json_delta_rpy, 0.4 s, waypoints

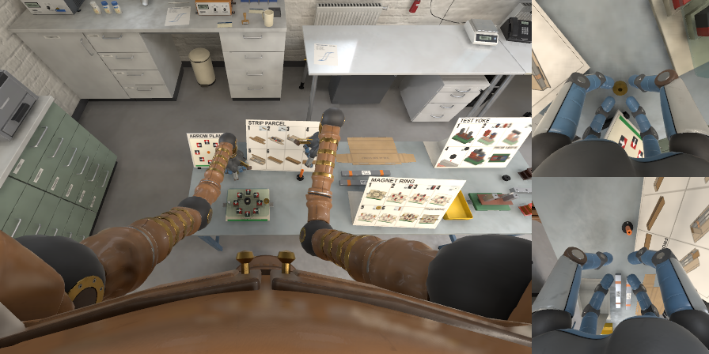R 626 -237 236, 0 0 -100, 71 -71 0, 46, tips 0 -32 179, 32 0 179, 0 33 179, -32 0 179. L 681 173 30, 0 0 -100, -98 -20 0, 43, tips 0 34 178, 29 0 178, 0 -29 178, -29 0 178. Base. Head 0 63. Camera 101 0 1105, 45 0 -89, 0 -100 0

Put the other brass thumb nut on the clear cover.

{"right": {"position": {"x": 0.0, "y": 0.1, "z": 0.0}, "index": {"index_x": -0.1, "index_y": 0.0, "index_z": 0.0}, "middle": {"middle_x": 0.0, "middle_y": -0.3, "middle_z": -0.7}, "ring": {"ring_x": 0.1, "ring_y": 0.0, "ring_z": 0.0}}, "left": {"position": {"x": 0.0, "y": 0.1, "z": -4.4}, "thumb": {"thumb_x": 0.0, "thumb_y": -1.9, "thumb_z": 0.3}, "index": {"index_x": 3.0, "index_y": 0.0, "index_z": 1.1}, "middle": {"middle_x": 0.0, "middle_y": -3.0, "middle_z": 1.1}, "ring": {"ring_x": -2.3, "ring_y": 0.0, "ring_z": 1.1}}}
